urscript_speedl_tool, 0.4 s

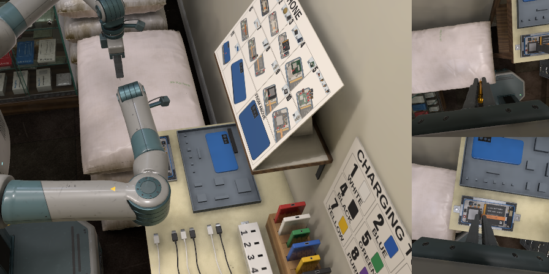R -120 1180 871, 17 99 3, 20 0 -98, 8. L -243 1077 1112, 0 100 0, 22 0 -98, 10. Base. Camera 1219, 4 79 62, 100 -5 0

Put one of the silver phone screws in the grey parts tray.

speedl(in_tool([-0.003, 0.157, -0.016, -0.16, -0.03, 0.01]), a=5) # right
rq_move(237) # right
speedl(in_tool([0.000, 0.000, 0.000, 0.00, 0.00, 0.00]), a=5) # left
rq_move(255) # left
set_base([0.000, 0.000, 0.000])
